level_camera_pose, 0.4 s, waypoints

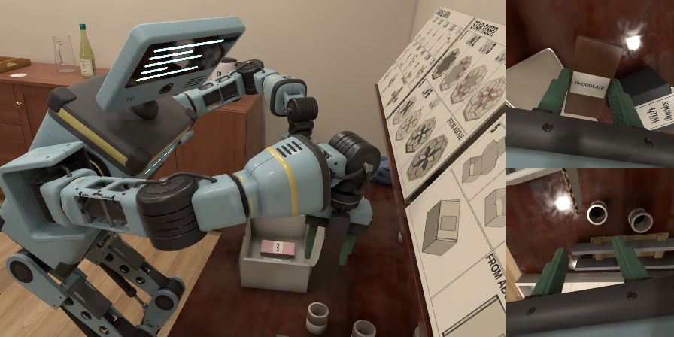R 157 474 624, -10 99 2, 99 10 -11, 56. L 153 542 1101, 0 100 0, -73 0 68, 47. Base. Camera 669, 2 43 90, 100 -4 0
R539618406490599502599510489056 L538636525500600500427500568047 B500500500

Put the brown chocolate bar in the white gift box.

L527636506500600500463500593044
